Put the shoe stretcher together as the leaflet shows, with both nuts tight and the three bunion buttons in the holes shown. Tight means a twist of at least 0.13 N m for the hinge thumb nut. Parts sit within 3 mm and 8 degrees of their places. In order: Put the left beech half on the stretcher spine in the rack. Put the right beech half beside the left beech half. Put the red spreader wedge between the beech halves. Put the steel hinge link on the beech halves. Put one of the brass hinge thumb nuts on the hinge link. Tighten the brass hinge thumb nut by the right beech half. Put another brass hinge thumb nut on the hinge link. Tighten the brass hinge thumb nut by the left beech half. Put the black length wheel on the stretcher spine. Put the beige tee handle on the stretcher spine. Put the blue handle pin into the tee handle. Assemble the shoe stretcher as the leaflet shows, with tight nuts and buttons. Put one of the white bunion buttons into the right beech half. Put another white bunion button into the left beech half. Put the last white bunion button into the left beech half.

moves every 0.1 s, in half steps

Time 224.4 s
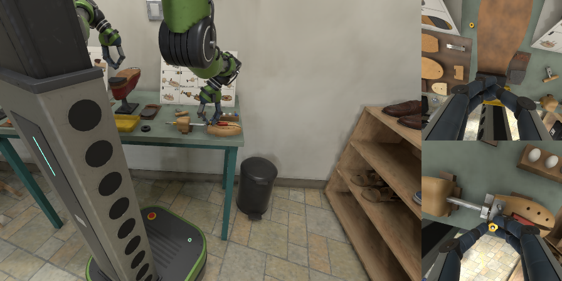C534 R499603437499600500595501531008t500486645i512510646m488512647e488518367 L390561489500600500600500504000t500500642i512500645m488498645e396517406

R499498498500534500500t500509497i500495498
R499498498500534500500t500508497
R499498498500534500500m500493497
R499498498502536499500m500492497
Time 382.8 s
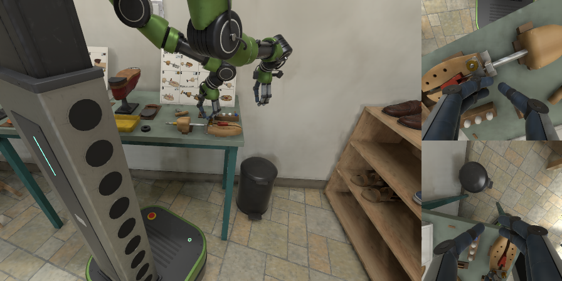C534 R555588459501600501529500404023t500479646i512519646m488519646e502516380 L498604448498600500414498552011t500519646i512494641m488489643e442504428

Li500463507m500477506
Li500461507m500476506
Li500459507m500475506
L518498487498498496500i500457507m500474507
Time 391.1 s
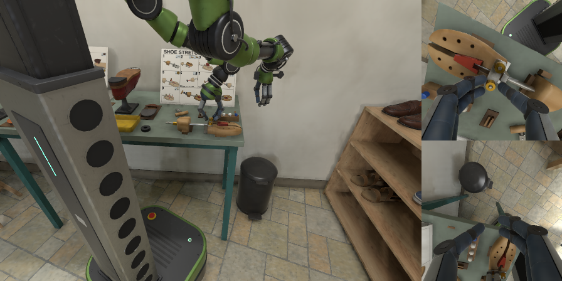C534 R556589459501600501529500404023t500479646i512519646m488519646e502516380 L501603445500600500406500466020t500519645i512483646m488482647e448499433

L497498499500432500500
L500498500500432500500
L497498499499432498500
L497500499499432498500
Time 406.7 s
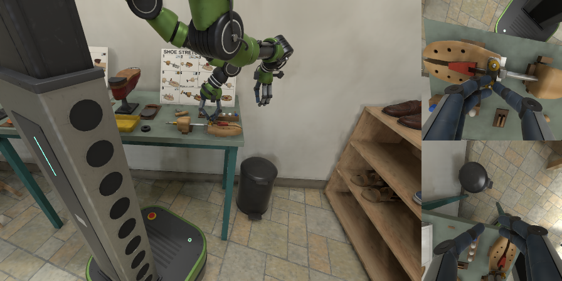C534 R556589459501600501529500404023t500479646i512519646m488519646e502516380 L500603446499600500400499500001t500510645i512490646m488494645e448499432

L497498499499554498500i500501500
L497498499499554498500t500499500
L497498499501554497500t500497499i500503499m500499500
L497498499502552499500
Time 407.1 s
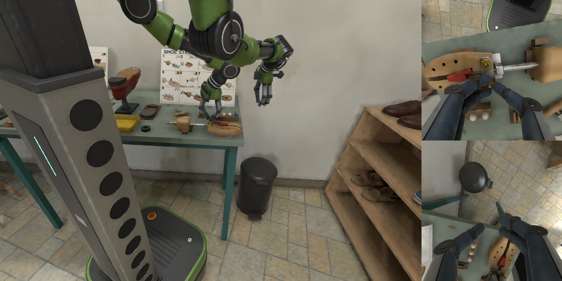C534 R556589459501600501529500404023t500479646i512519646m488519646e502516380 L501603446500600500406500533001t500510645i512490647m488494645e444502429

L497498497500538500500t500498500
L497498497500520500500t500499500i500503499m500498501
hold
Li500502499
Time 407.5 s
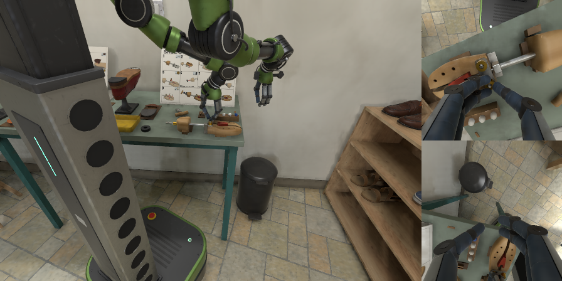C534 R556589459501600501529500404023t500479646i512519646m488519646e502516380 L501603446500600500413500549001t500510645i512490647m488493645e442504427

Lt500500499
Lt500501500
Lm500497501
Li500501500m500498501
Lm500499500
Li500499500
Lt500502500i500498500m500497500
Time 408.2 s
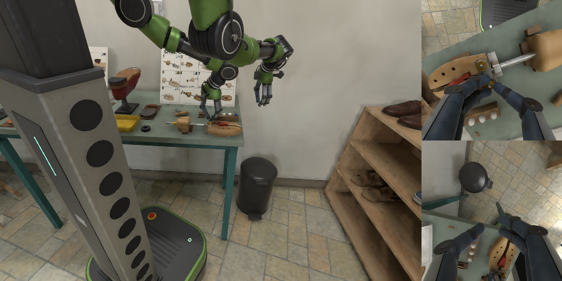C534 R556589459501600501529500404023t500479646i512519646m488519646e502516380 L501603446500600500413500549002t500511645i512490647m488494645e442504427

Lt500503500i500496500m500496500
Lt500505500i500495500m500494501
Lt500506500i500494500m500490501
Lm500490501
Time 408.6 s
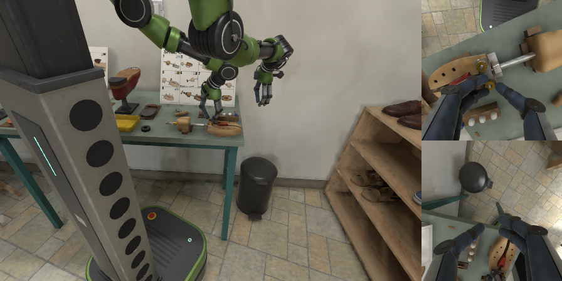C534 R556589459501600501529500404023t500479646i512519646m488519646e502516380 L500603446500600500413500549012t500516645i512485647m488488646e442504427

Lm500494501
hold
L498498501500498500500
L497498499500486500500
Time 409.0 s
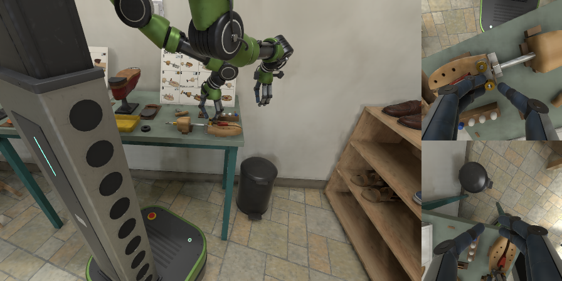C534 R556589459501600501529500404023t500479646i512519646m488519646e502516380 L500603446500600500413500548019t500519645i512482647m488482647e442504427

L497498499500472500500
L497498499500460500500
L497498499500456500500
L497498499500456500500
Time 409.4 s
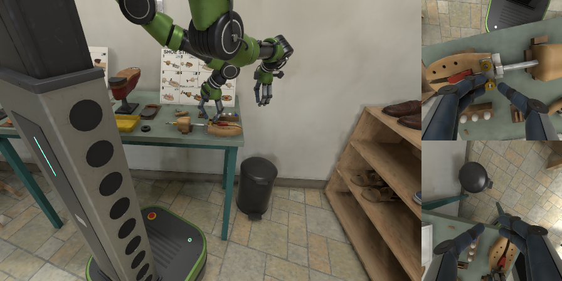C534 R556589459501600501529500404023t500479646i512519646m488519646e502516380 L501603446500600500404500529019t500519645i512482647m488482647e445501429

L497500497500458500500
L497498499500458500500
L497498499500458500500
L496498500499456498500
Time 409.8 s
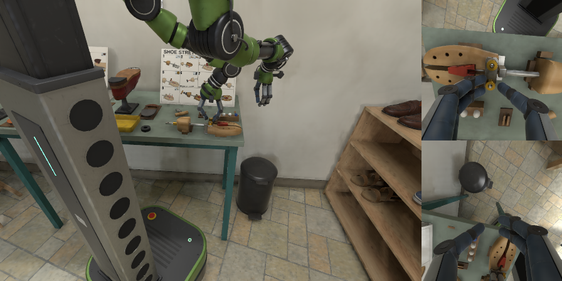C534 R556589459501600501529500404023t500479646i512519646m488519646e502516380 L501603445499600500400499503019t500519645i512482647m488482647e448499431

L497498497498456496500
L495498498500458496500
L495496498500458496500
L495498498501458497500
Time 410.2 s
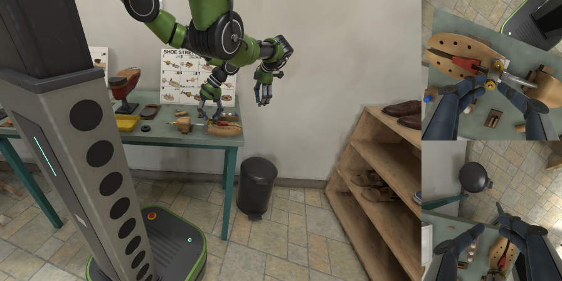C534 R556589459501600501529500404023t500479646i512519646m488519646e502516380 L501603445502600501403502476019t500519645i512482647m488482647e445501433

L497500499501458497500
L499500498500458496500
L499500498500456496500
L497500499502456495500
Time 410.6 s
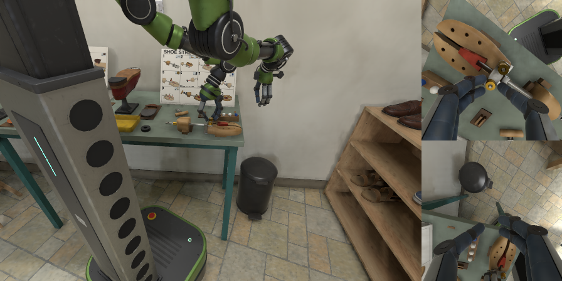C534 R556589459501600501529500404023t500479646i512519646m488519646e502516380 L501603445503600502413504451019t500519645i512482647m488482647e442503434

L499498498503458497500
L497498497503458497500
L499498498501460497500
L497500499501472497500
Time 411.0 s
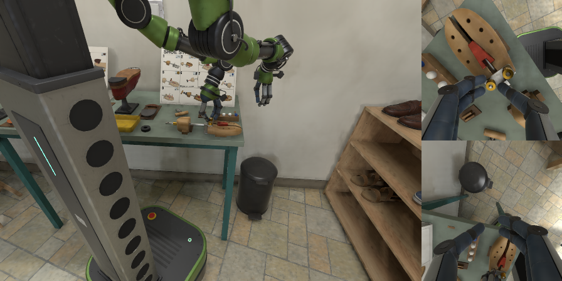C534 R556589459501600501529500404023t500479646i512519646m488519646e502516380 L501603445504600504429506430019t500519645i512482647m488482647e438505434

hold
hold
hold
Lt500497500i500505499m500504500
Lt500496500i500506499m500505500
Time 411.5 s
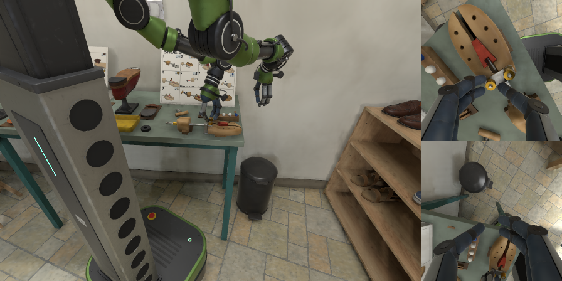C534 R556589459501600501529500404023t500479646i512519646m488519646e502516380 L501603445504600505433507426019t500519645i512483647m488483647e437506434

Lt500496500i500506500m500505500
Lt500501500i500505500m500505500
Li500505500m500505500
Li500506500m500505500
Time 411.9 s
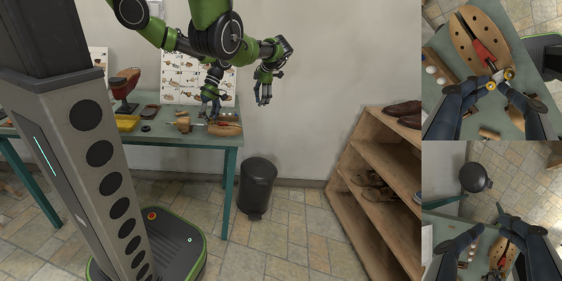C534 R556589459501600501529500404023t500479646i512519646m488519646e502516380 L501603445505600505433507426014t500519646i512488647m488488647e437506434

Li500506500m500505500
Li500506500m500505500
Lt500498499i500502499m500501499
Lt500488496i500508496m500507497
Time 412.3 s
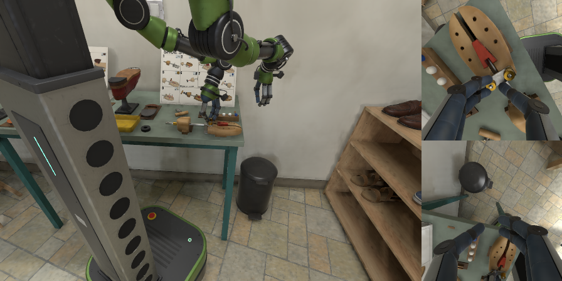C534 R556589459501600501529500404023t500479646i512519646m488519646e502516380 L501603445505600505433507426010t500520646i512493647m488493647e437506434

Lt500480492i500513493m500513493
Lt500475488i500519490m500518491
Lt500480490i500519490m500517491
Lt500481490
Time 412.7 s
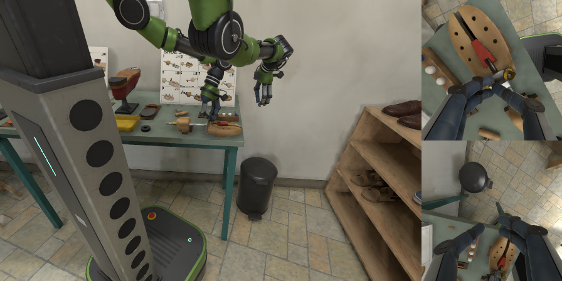C534 R556589459501600501529500404023t500479646i512519646m488519646e502516380 L501603445504600505433507426000t500508640i512495646m488497645e437506434

Lt500487494i500517491m500514493
L497498499t500491497i500513493m500511495
L497498497t500495499i500510495m500508496
Lt500499501i500507497m500504498
L496498495t500504502i500504498m500502499
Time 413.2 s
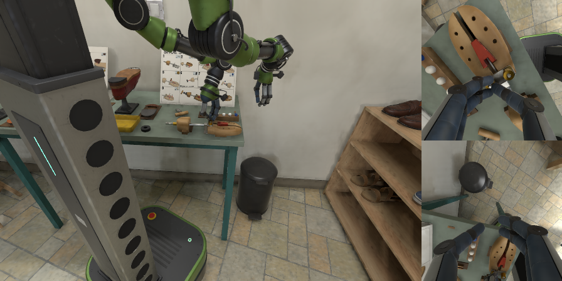C534 R556589459501600501529500404023t500479646i512519646m488519646e502516380 L501603445504600505433507426000t500508642i512495647m488496645e437506434

Lt500504503i500503499m500501500
hold
Lt500501501i500504498m500502499
Lt500498500i500505498m500503499
L497498497500508500500t500497499
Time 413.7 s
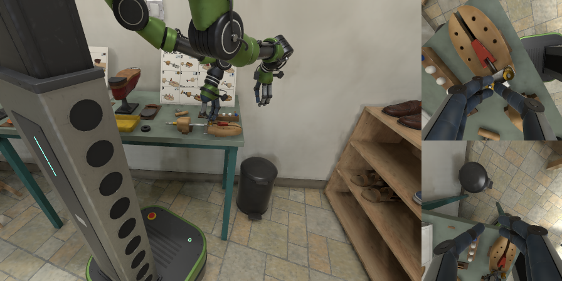C534 R556589459501600501529500404023t500479646i512519646m488519646e502516380 L501603445505600505433507426000t500511644i512495647m488496645e436506433

L496498500500518500500t500497498i500506497m500504498
L496498500500524500500t500495498i500508497m500506498
L496498500500526500500t500495498
L496498500500524500500t500494498i500509496m500506497
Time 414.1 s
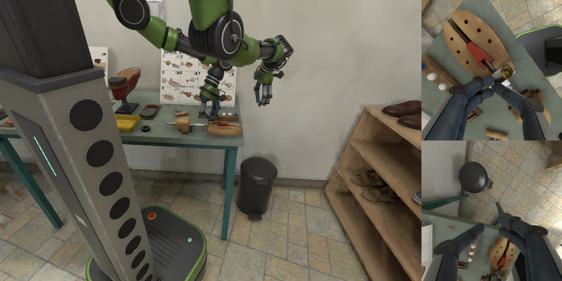C534 R556589459501600501529500404023t500479646i512519646m488519646e502516380 L501603445505600505423507437000t500510643i512495647m488497646e437506433

L495498498500524500500t500494498i500510496m500507497
L496498500500526500500t500493497i500511495m500508496
L496498500498526501500t500492497
L496498500498526501500t500492496i500512494m500509496
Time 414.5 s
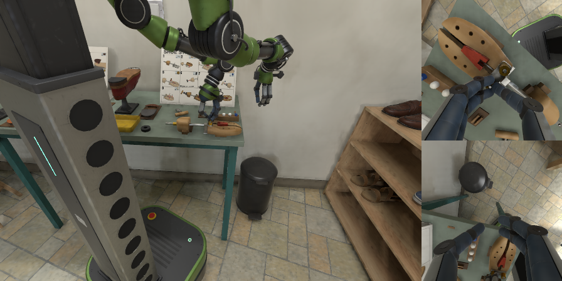C534 R556589459501600501529500404023t500479646i512519646m488519646e502516380 L501603445506600503414507449000t500508643i512496647m488498645e438505433

L496498500500524500500t500491497
L496498500500524500500t500492497i500513494
L496498500500524500500m500510495
L496498500500526500500t500497499i500511494m500508496
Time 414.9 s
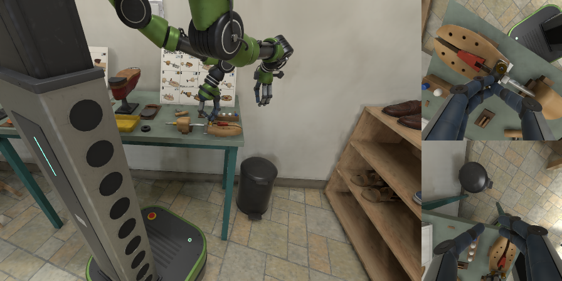C534 R556589459501600501529500404023t500479646i512519646m488519646e502516380 L500603445506600502407507463000t500507642i512496647m488498646e439505432

L496500500500526500500t500498499i500509495m500506497
L496500500500526500500
L496500500500526500500t500500501i500507496m500504498
L496500500500524500500t500502501i500505497m500502499
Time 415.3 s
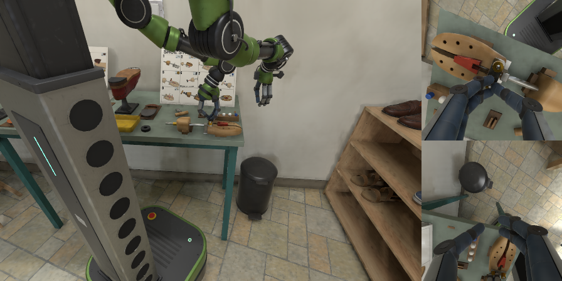C534 R556589459501600501529500404023t500479646i512519646m488519646e502516380 L500603445507600501403507479000t500508643i512495647m488498646e440505431

L496500502500524500500
L496500502500524500500
L496498502500526500500
L496498502502526499500t500499500i500507497m500504499
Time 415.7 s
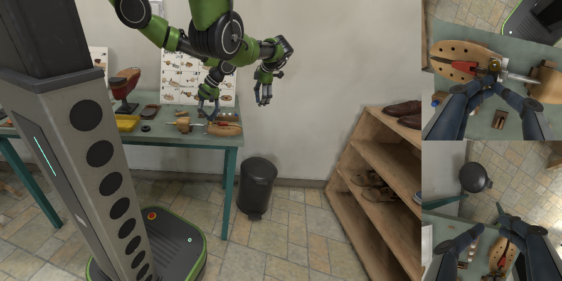C534 R556589459501600501529500404023t500479646i512519646m488519646e502516380 L500603445507600500400507494000t500509643i512495647m488498646e440505431

L496500502502526499500t500498500i500508497m500504498
L496500502500524500500t500497499i500508496m500505498
L496500500500524500500t500496499i500509496
L496498502500524500500t500498500i500506497m500502499
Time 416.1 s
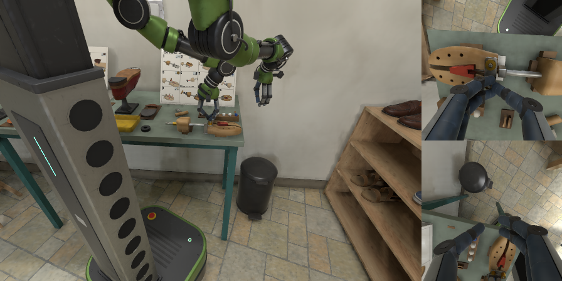C534 R556589459501600501529500404023t500479646i512519646m488519646e502516380 L500603446507600499401507509000t500508643i512498646m488501645e439505430

L498498501501526502500t500500501i500504498m500499500
L498502501501526502500i500504497m500501498
L501504502503524503500t500499500i500507496
L501504502505524502500t500498499m500502498
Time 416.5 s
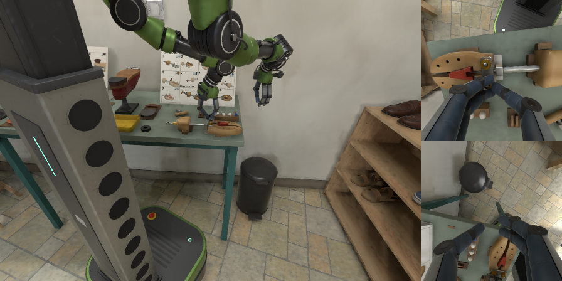C534 R556589459501600501529500404023t500479646i512519646m488519646e502516380 L500603446508600496403508525000t500508643i512495648m488501645e437506429

L500504500505524502500i500509496
L500504500505526502500t500497498i500509495m500503497
L498504501506524504500t500496498i500510495
L498504501506516504500m500504497
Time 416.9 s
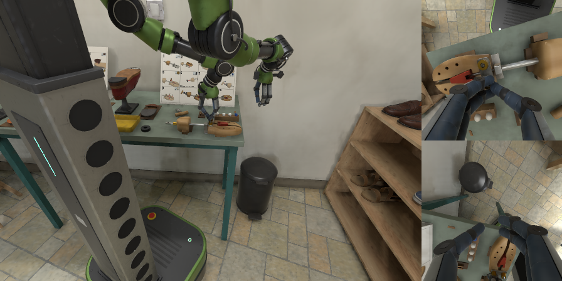C534 R556589459501600501529500404023t500479646i512519646m488519646e502516380 L500603446507600494408509539000t500506642i512496648m488501645e436507428

Lt500496498i500511494
Lt500496498m500505497
Lt500495498i500512494
Li500513493m500506496
L497498499500500500500t500495498m500507496
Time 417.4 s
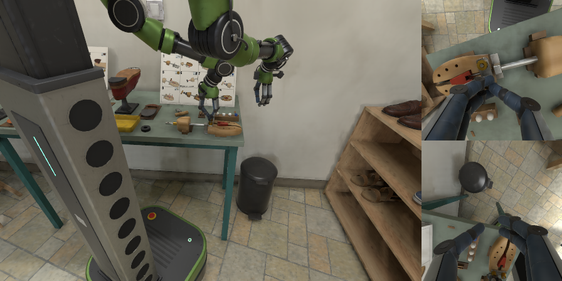C534 R556589459501600501529500404023t500479646i512519646m488519646e502516380 L500602446507600494409509541000t500504641i512496648m488501645e436507428

Lt500494497i500514492m500507495
Li500515492m500508495
Lt500493496m500509494
L497498499500500500500t500492496i500516491
Li500517491m500510494
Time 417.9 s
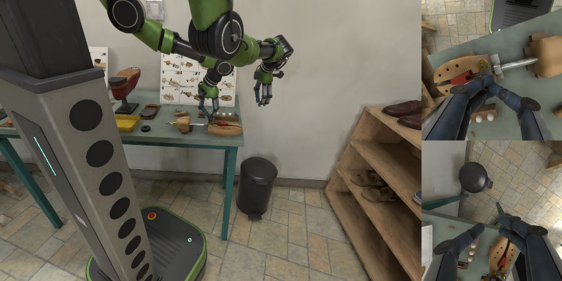C534 R556589459501600501529500404023t500479646i512519646m488519646e502516380 L500602446508599492409510541000t500504641i512496648m488502645e435508429

Lt500491495i500517490m500510493
Lt500490495i500518490m500511493
Lt500490494i500519489
Lt500493496i500515491m500508494
Lt500503501i500502496m500495499
Lt500514503i500489498m500482501
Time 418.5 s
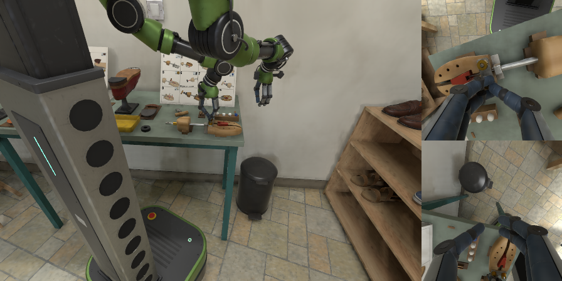C534 R556589459501600501529500404023t500479646i512519646m488519646e502516380 L500602446508599492409511541000t500504641i512495648m488501645e435508429

Lt500517505i500485499m500481502
Lt500518504i500485499m500476503
Lt500508502i500487500m500475504
Li500488500m500473504
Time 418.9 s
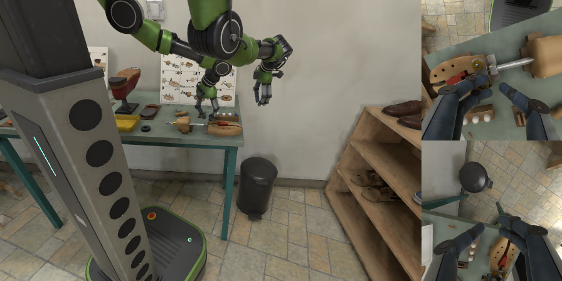C534 R556589459501600501529500404023t500479646i512519646m488519646e502516380 L498603447507599492409510541016t500522645i512484645m488494642e434508429

Li500489501m500472505
Lt500499500m500470505
Lm500469506
Li500491502m500467506
Lm500465506
Lm500463506
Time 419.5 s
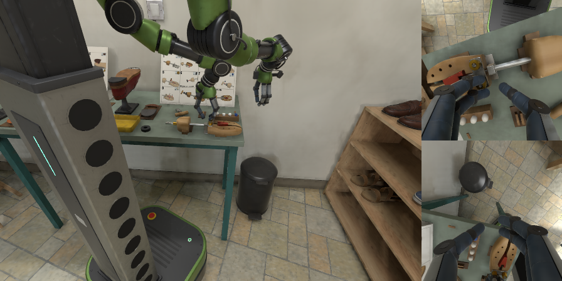C534 R555588459501600501529500404023t500479646i512519646m488519646e502516380 L497603447506600492409509541019t500521645i512480646m488490642e434508429

Li500492502m500461506
Lm500459506
Li500492503m500457506
Lm500454506
Li500496501m500459506
Li500497499m500502500
hold
Li500497499
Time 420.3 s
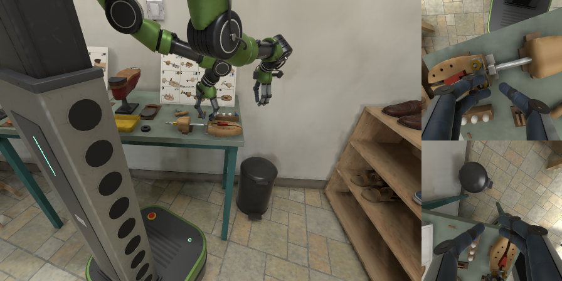C534 R556589459501600501529500404023t500479646i512519646m488519646e502516380 L498603446507599492409509541016t500521645i512481644m488495641e434508429

hold
Li500495501
Li500494501
Lm500498501
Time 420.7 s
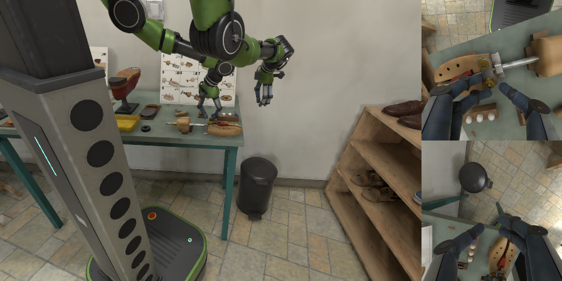C534 R557589459501600501529500404023t500479646i512519646m488519646e502516380 L500602446507599493409510541020t500521645i512474646m488494642e435508429

Lm500499501
hold
hold
Lt500502500i500502500m500495501
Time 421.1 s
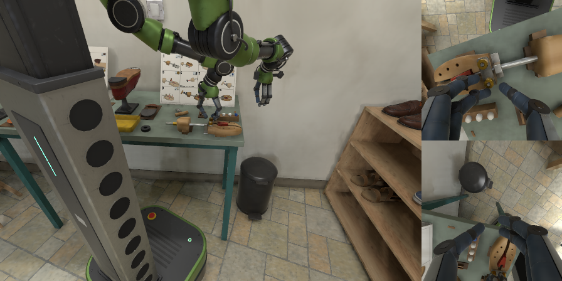C534 R556589459501600501529500404023t500479646i512519646m488519646e502516380 L500602446508599493409510541022t500521645i512471646m488493643e435508429

Li500507501m500482505
Lm500479505
Lm500478505
Li500502500m500494501
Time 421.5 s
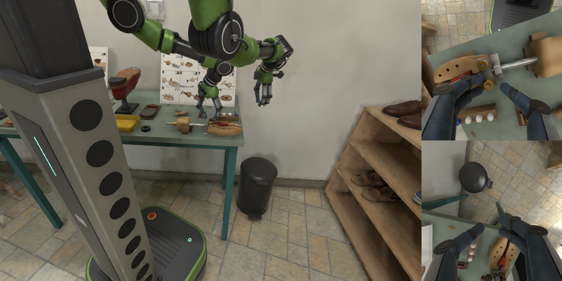C534 R556589459501600501529500404023t500479646i512519646m488519646e502516380 L500602446507599492409510541030t500523645i512477647m488475647e435508428

L499502498505490502500m500502500
L498504496511476504500m500506499
L497504495509466505500
L497500495506462504500
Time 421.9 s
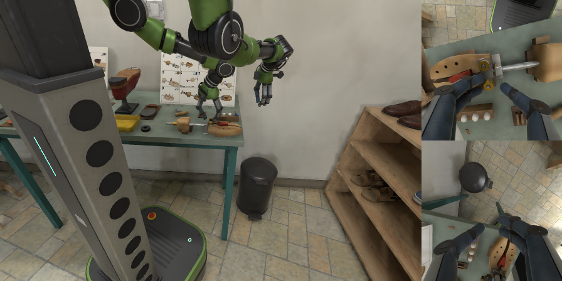C534 R556589459501600501529500404023t500479646i512519646m488519646e502516380 L500603445506600498405507531028t500523645i512478647m488477647e437506428

L497498495503460501500
L497498495501460502500
L497498495501460502500
L498498496501462502500
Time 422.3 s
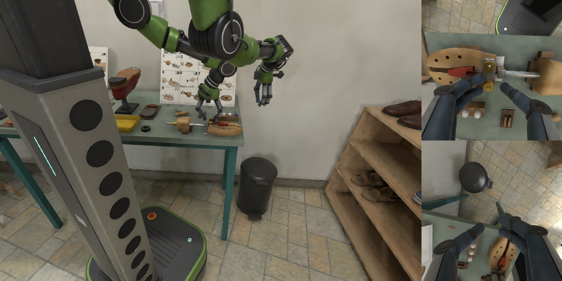C534 R556589459501600501529500404023t500479646i512519646m488519646e502516380 L500603445505600500400505506028t500523645i512478647m488478647e440505429

L500498496501460502500
L500498496501460502500
L500500496500460500500
L500502496500462500500
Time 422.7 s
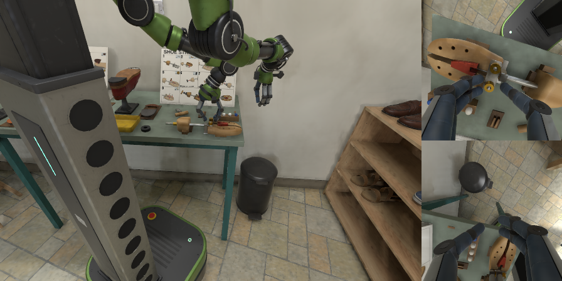C534 R556589459501600501529500404023t500479646i512519646m488519646e502516380 L500603444504600502402504482028t500523645i512478647m488478647e442503431

L500500496500462500500
L501500497501460502500
L501500497501460502500
L502500499501460502500
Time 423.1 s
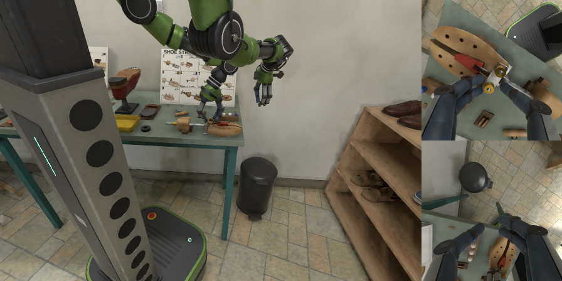C534 R556589459501600501529500404023t500479646i512519646m488519646e502516380 L501604444502600504409504458028t500523645i512478647m488478647e444502432

L499500498501460502500
L500500500500460500500
L500500500500470500500
L497500499500484500500
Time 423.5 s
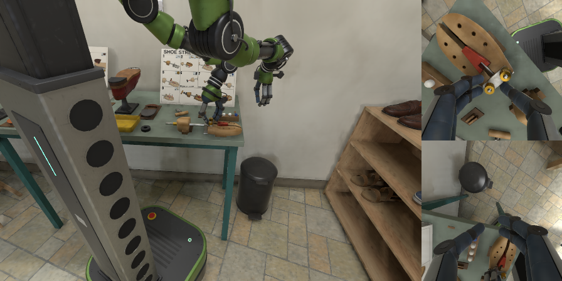C534 R556589459501600501529500404023t500479646i512519646m488519646e502516380 L502604444500600504422503438028t500523645i512478647m488478647e445501434

L497498499500494500500
hold
hold
hold
L497498499500500496500
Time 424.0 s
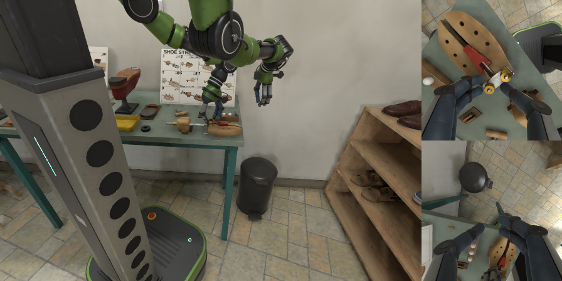C534 R556589459501600501529500404023t500479646i512519646m488519646e502516380 L502604444500600504423503436028t500523645i512478647m488478647e445501434

L497496499501500493500
L497496497500502491500
L497496497501502493500
L495496498
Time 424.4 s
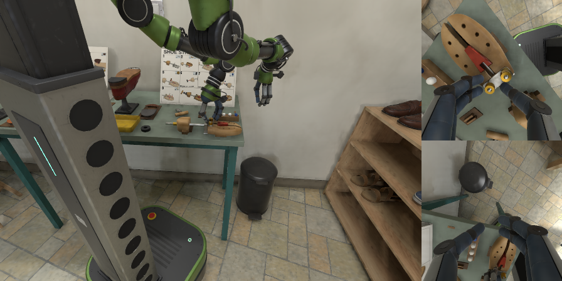C534 R556589459501600501529500404023t500479646i512519646m488519646e502516380 L502604443504600505423506436028t500523645i512478647m488478647e440504433

L497496499501500497500
hold
hold
hold
Lt500492500m500508500
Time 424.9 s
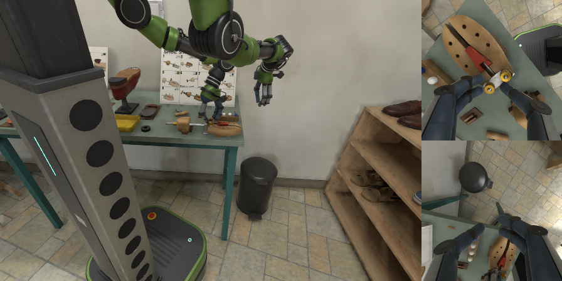C534 R556589459501600501529500404023t500479646i512519646m488519646e502516380 L502603443505600505423507436028t500523645i512478647m488478647e439505433

Lt500486497m500513496
Lt500485497m500513496
Lt500484495m500513495
Lt500485495m500513495
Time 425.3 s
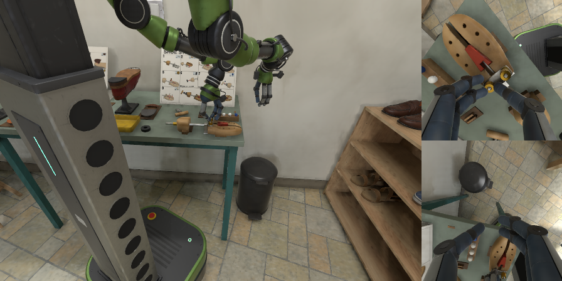C534 R556589459501600501529500404023t500479646i512519646m488519646e502516380 L501603444505600505423507437011t500511644i512478647m488487645e439505433

Lt500485494m500513495
Lt500484492
Lm500513494
Lt500486493m500514494
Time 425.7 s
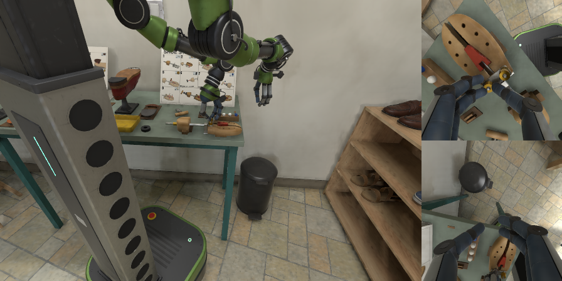C534 R556589459501600501529500404023t500479646i512519646m488519646e502516380 L501603443505600505423507436009t500507642i512478647m488485645e438505432

Lm500515493
Lt500489495
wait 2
L501502502499510498500
L501502502499520498500
L501502502499526498500
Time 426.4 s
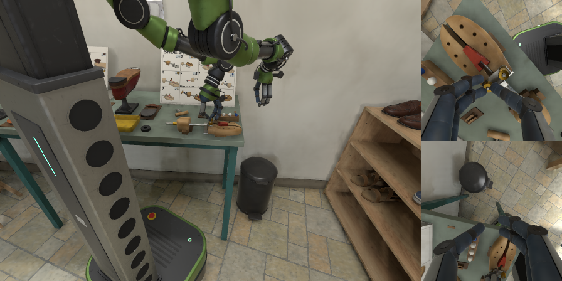C534 R556589459501600501529500404023t500479646i512519646m488519646e502516380 L501603443505600505420507440008t500507642i512478647m488485645e438505432

L501502502500528500500
L501502502500528500500
L501502502500530500500
L501502502499528498500
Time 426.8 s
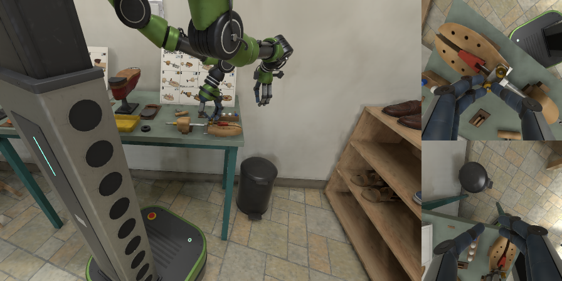C534 R556589459501600501529500404023t500479646i512519646m488519646e502516380 L500603443506600504411507455008t500507642i512478647m488485645e439505432

L501502502499528498500
L501502502501528497500
L501502502502530499500
L501502502500530500500
